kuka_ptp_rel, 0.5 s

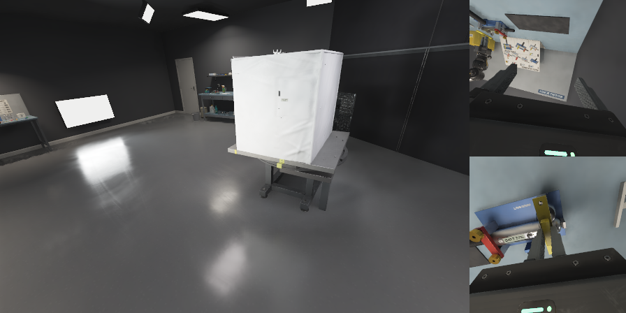R joints 95 5 -125 61 -60 20 -17, 635 -138 97, 0 0 -100, -21 -98 -1, 13. L joints 102 116 -107 118 -29 20 70, 395 530 271, 77 -44 -45, 50 87 0, 110. Torso joints 824. Base. Camera -403 8 746, -83 -37 -41, -38 92 -6

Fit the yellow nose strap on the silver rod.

R: PTP_REL {A1 -1.65, A2 -1.01, A3 -0.91, A4 -2.69, A5 0.53, A6 0.69, A7 -1.13}
R: GRIP(0.1)
L: PTP_REL {A1 0.00, A2 0.03, A3 0.04, A4 0.08, A5 -0.03, A6 -0.05, A7 0.02}
